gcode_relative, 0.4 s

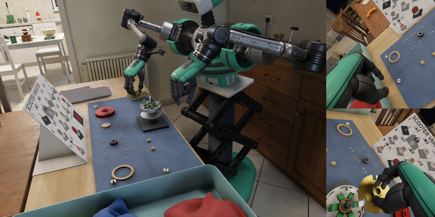R 476 -23 179, 1 0 -100, 98 21 1, 20, tips 15 30 124, 24 65 125, 7 65 125, -10 42 56, -22 42 51. L 490 343 259, 0 0 -100, -94 34 0, 8, tips 15 -30 125, 15 -63 126, 6 -43 74, -10 -41 66, -22 -40 59. Base. Camera 913 922 572, -47 -78 -43, -84 54 -6

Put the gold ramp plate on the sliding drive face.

T1 G91 G1 X-16.4 Y8.6 Z-0.4 A0.7 B0.0 C0.2 S5.4
T2 G91 G1 X0.0 Y0.0 Z0.0 A0.0 B0.0 C0.0 S8.4
